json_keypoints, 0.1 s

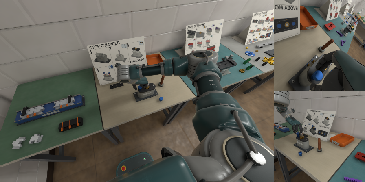R 511 -185 120, 0 0 -100, 29 -96 0, 36, tips 16 20 125, 24 73 125, 7 70 124, -10 41 62, -22 39 56. Base. Head -20 55. Camera 123 -25 672, 54 -20 -82, -34 -94 0
{"arm": {"points": [511.7, -184.5, 240.1, 503.1, -157.9, 120.1, 519.2, -211.9, 120.2], "thumb": [16.1, 20.3, 124.5], "index": [23.9, 73.3, 124.9], "middle": [6.8, 70.0, 123.8], "ring": [-9.7, 40.9, 61.7], "little": [-21.9, 39.1, 55.7]}, "base": [0.0, 0.0, 0.000], "head": [-0.350, 0.958]}

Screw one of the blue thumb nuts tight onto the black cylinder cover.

{"arm": {"points": [510.9, -188.5, 240.6, 501.2, -158.4, 120.5, 518.8, -219.2, 120.6], "thumb": [15.0, 20.0, 124.5], "index": [23.8, 73.5, 124.9], "middle": [4.8, 84.0, 125.8], "ring": [-9.7, 39.3, 64.1], "little": [-21.8, 40.1, 58.2]}}
